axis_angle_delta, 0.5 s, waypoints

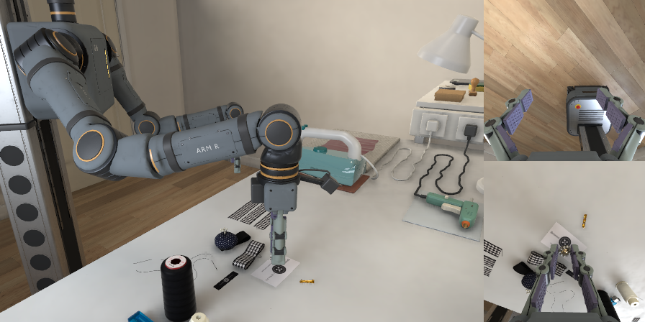R 516 -537 784, 0 0 -100, -14 -99 0, 22. L 532 216 652, 0 0 -100, 0 -100 0, 106. Camera 384 -1044 1148, 13 93 -35, 99 -14 -2

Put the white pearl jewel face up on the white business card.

right position: 0.2 -0.1 -1.4; rotation: 0.14 -0.34 0.93 0.7; gripper: 1.6
left position: -0.1 0.1 0.0; rotation: -0.72 -0.69 0.01 0.1
